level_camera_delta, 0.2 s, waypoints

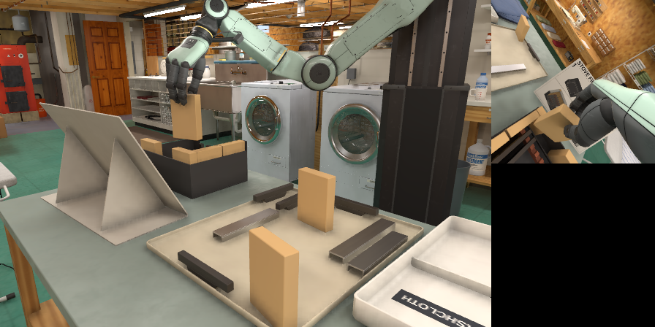R -168 101 1005, -18 98 8, -47 -1 -88, 19, tips 20 38 148, 30 76 149, 8 75 150, -14 52 67. Base. Camera 370, 0 28 96, 100 2 0

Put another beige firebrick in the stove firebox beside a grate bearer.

R479529538500510501485t502529489i499485495m499484493r500500500 B500500500
